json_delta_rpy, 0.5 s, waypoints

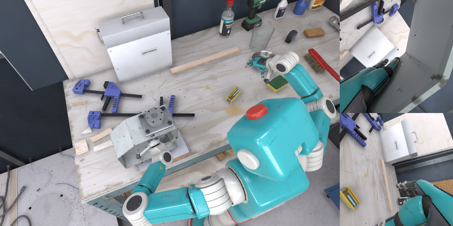R 412 -258 1341, 23 -17 -96, 89 43 14, 63, tips 10 -8 81, 14 69 82, 3 70 83, -8 70 80, -19 69 68. L 361 267 1364, 42 20 88, -91 10 41, 32, tips 44 -57 57, 23 -96 62, 4 -103 65, -15 -98 62, -32 -81 55. Camera -54 274 2014, 52 -16 -84, -37 -93 -6

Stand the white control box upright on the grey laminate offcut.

{"right": {"position": {"x": -0.2, "y": -0.3, "z": 0.1}, "rotation": {"roll": 0.1, "pitch": 0.0, "yaw": 0.0}, "thumb": {"thumb_x": -0.1, "thumb_y": 0.1, "thumb_z": 0.0}, "index": {"index_x": 0.0, "index_y": -0.1, "index_z": 0.0}, "middle": {"middle_x": 0.0, "middle_y": -0.1, "middle_z": 0.0}, "ring": {"ring_x": 0.0, "ring_y": -0.1, "ring_z": 0.0}, "little": {"little_x": 0.0, "little_y": -0.1, "little_z": 0.1}}, "left": {"position": {"x": 3.1, "y": -31.4, "z": -0.6}, "rotation": {"roll": -1.3, "pitch": 1.6, "yaw": -0.4}, "grip": 0.52, "thumb": {"thumb_x": 0.2, "thumb_y": 0.8, "thumb_z": 1.2}, "index": {"index_x": 0.1, "index_y": -0.4, "index_z": -1.2}, "middle": {"middle_x": 0.1, "middle_y": -0.6, "middle_z": -0.4}, "ring": {"ring_x": 0.0, "ring_y": -0.2, "ring_z": 0.0}, "little": {"little_x": -1.5, "little_y": 11.1, "little_z": 9.2}}}
